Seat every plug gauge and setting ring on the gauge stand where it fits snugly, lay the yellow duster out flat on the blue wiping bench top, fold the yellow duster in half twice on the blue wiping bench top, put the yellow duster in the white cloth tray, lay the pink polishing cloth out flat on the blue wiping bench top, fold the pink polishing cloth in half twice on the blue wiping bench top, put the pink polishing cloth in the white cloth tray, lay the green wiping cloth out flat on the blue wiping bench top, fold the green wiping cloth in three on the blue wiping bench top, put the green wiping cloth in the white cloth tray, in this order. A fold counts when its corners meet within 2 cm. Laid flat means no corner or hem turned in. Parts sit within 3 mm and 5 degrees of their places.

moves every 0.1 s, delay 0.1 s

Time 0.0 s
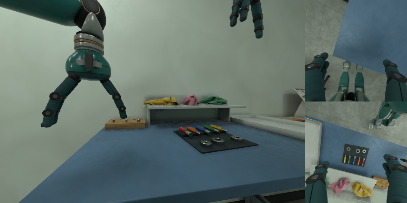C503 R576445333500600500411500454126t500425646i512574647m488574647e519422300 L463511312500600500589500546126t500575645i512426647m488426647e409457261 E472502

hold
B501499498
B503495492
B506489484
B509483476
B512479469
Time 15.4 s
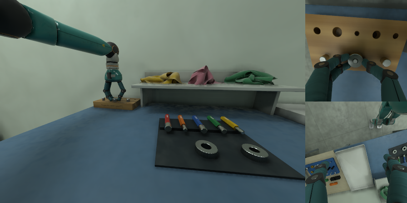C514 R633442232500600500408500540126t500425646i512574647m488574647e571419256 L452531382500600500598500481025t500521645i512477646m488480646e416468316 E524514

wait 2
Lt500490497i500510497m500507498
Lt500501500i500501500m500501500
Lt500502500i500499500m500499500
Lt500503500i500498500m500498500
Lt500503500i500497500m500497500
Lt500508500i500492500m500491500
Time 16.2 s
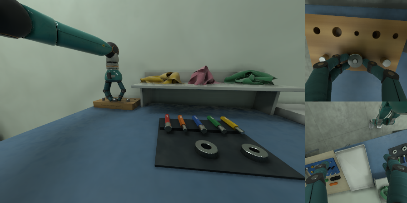C514 R633442232500600500408500540126t500425646i512574647m488574647e571419256 L452531382500600500598500481030t500524645i512475646m488478646e416468316 E524514

Lt500510500i500488500m500486500
Lt500509500i500488500m500486500
Li500489500m500488500
Lm500492500
hold
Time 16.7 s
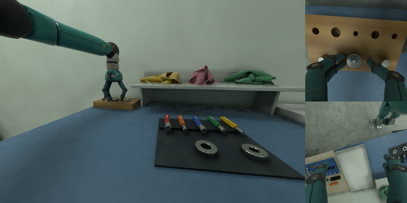C514 R633442232500600500408500540126t500425646i512574647m488574647e571419256 L452531382500600500598500481053t500534645i512463646m488464646e416468316 E524514

Lm500497501
Li500500501m500500501
Li500504501m500504501
hold
L500499500t500502500i500504500m500502500
L501495500i500504500
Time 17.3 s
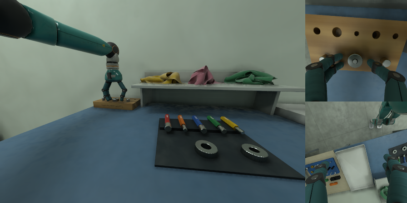C514 R633442232500600500408500540126t500425646i512574647m488574647e571419256 L452531382500600501598500481056t500535645i512461647m488463647e416468316 E524514

L501486498
L500475493i500501500
L500475482500501500500e484483492
L501484467500502500500
L502493456499502500500
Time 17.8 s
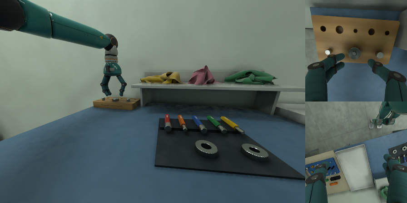C514 R633442232500600500408500540126t500425646i512574647m488574647e571420256 L452522376500600501598500480055t500537645i512464647m488464646e409461313 E524514

L504494451499502500500
L506496449499503500500
L508496448499503500500
L512497450499503500500
L519497452
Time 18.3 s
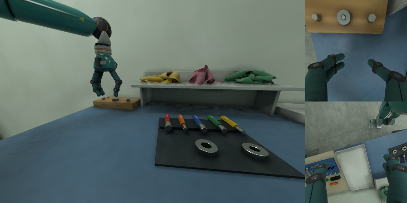C514 R633442232500600500408500540126t500425646i512574647m488574647e571419256 L455519352500600501597501476055t500537645i512464647m488464646e398457305 E524514

L526498457499502499500
L531500463499502499500e509497507
L536502469499502500500
L541503472499502500500
L543503476499502500500
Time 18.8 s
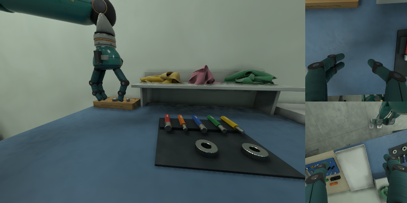C514 R633442232500600500408500540126t500425646i512574647m488574647e571419256 L472519329500600500596500471055t500537645i512464647m488464646e402456308 E524514

L545501478
L546501479500501500500e540502520
L548502480
L548502481500501499500
L548501480500502499500
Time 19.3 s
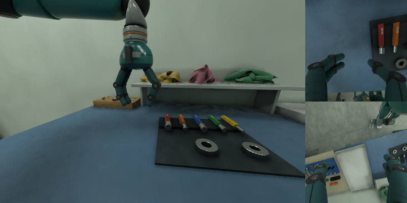C514 R631441232500600500409500541126t500425646i512574647m488574647e570418256 L493518320499600500595501469055t500537645i512464647m488464646e419457319 E524514

L547502480
L547502480500501500500
L547503481500501500500e549501502
L547504481
L547503481500501499500
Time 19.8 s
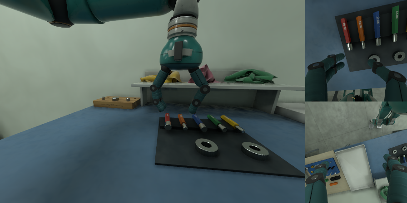C514 R631440232500600500409500541126t500425646i512574647m488574647e569417256 L521519309499600500594501466055t500537645i512464647m488464646e451459323 E524514

L547504480500502499500
L547503481
L546505480500501500500
L541509481500501500500
L531514486
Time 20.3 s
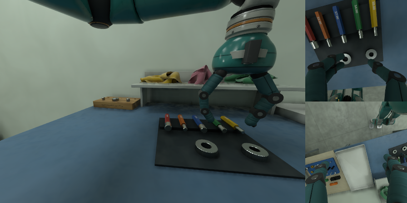C514 R633442232500600500408500540126t500425646i512574647m488574647e571419256 L545523298499600500594501465055t500537645i512464647m488464646e473462317 E524514

L520518493
L509519497500501499500
L502519499
L500518500
L500517500
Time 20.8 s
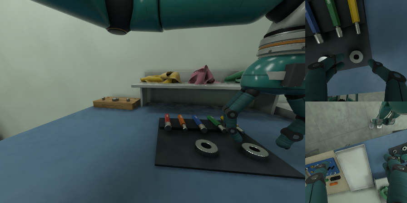C514 R633442232500600500408500540126t500425646i512574647m488574647e571419256 L555532294499600500593500464055t500537645i512464647m488464646e483468313 E524514

L500514500
L500509500
hold
hold
Lt500496500i500504500m500504500
Lt500495500i500505500m500505500
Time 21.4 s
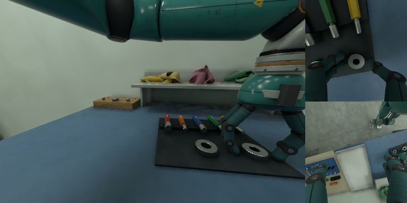C514 R633442232500600500408500540126t500425646i512574647m488574647e571419256 L555538294500600500593500464055t500537645i512464647m488464646e483471313 E524514

hold
Lt500496500i500505500m500505500
Lt500496500i500505500m500505500
Lt500496500i500505500m500505500
Lt500496500i500505500m500505500
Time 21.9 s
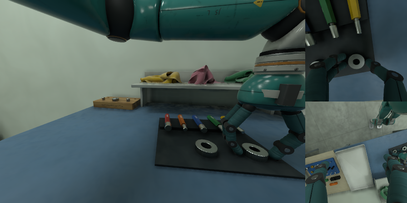C514 R633442232500600500408500540126t500425646i512574647m488574647e571419256 L555538294500600500593500464043t500530645i512469647m488471647e483471313 E524514

Lt500496500i500505500m500505500
Lt500496500i500505500m500505500
Lt500501500i500505500m500505500
Li500505500m500501500
Li500506500m500499500
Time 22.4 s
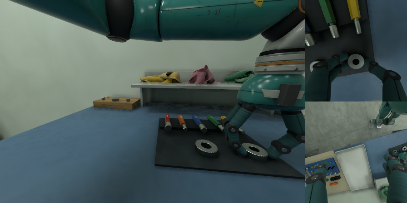C514 R633442232500600500408500540126t500425646i512574647m488574647e571419256 L555538294500600500593500464035t500528645i512475647m488477647e483471313 E524514

Li500506500m500499500
Li500506500
Lt500496499i500504498m500503499
Lt500488497i500510496m500510497
Lt500480494i500516494m500515495
Lt500482494i500515495m500513496
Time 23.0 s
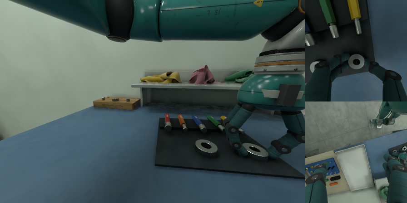C514 R633442232500600500408500540126t500425646i512574647m488574647e571419256 L555538294500600500593500464031t500526645i512478646m488479646e483471313 E524514

L500495500t500482494i500516495m500514496
L499489501
L497481502t500482494
L493475504t500481494i500516495
L483473507500499500500t500480493i500517495m500516495
L473475512
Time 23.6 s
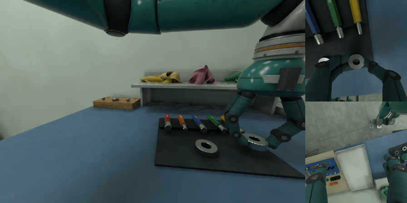C514 R633442232500600500408500540126t500425646i512574647m488574647e571419256 L554531295500600500593500464030t500526645i512478646m488479646e481467314 E524514

L463485516500498500500i500517494
L457494519500498500500e456492514
L455498518500498501500
L456497516500498501500
L457496516500497500500
